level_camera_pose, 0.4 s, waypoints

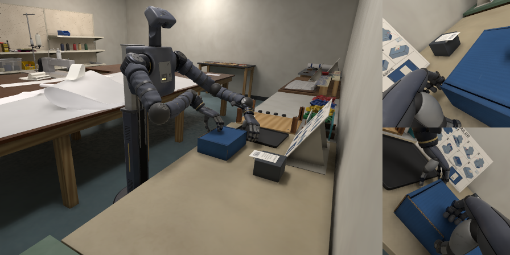R 141 462 1275, 17 98 -12, 94 -20 -29, 47, tips 15 16 124, 21 79 125, 4 77 125, -13 78 122, -27 81 109. L 325 508 1287, -20 94 -27, -32 20 93, 73, tips 15 -3 124, 21 -90 126, 4 -91 125, -13 -91 122, -27 -89 109. Base. Camera 1347, 1 34 94, 100 -3 0
R535615569517598488594480471047t500500500i500500500m500500500r500500500l500500500 L581627572480594473468520593073t500500500i500500500m500500500r500500500l500500500 B500500500

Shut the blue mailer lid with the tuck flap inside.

R535608567517598488594480471046i500498500l500501500 L586621573480594473468520593044t500485500i500515500m500517500r500517500l499511501
